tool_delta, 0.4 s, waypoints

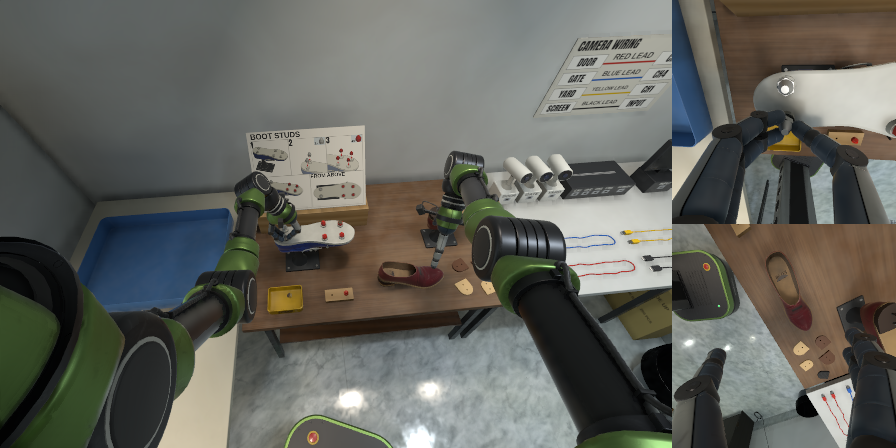R 291 753 503, 0 100 0, 28 0 96, 126, tips 0 -75 146, 12 74 147, -12 74 147. L -172 850 592, -7 100 1, 100 7 1, 6, tips 0 16 145, 12 -7 146, -12 -6 146. Base. Camera 1817, 0 80 60, 100 0 0

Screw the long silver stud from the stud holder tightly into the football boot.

R500500500 L502501501501508621494t500495498i500504498m500502499 B500500500
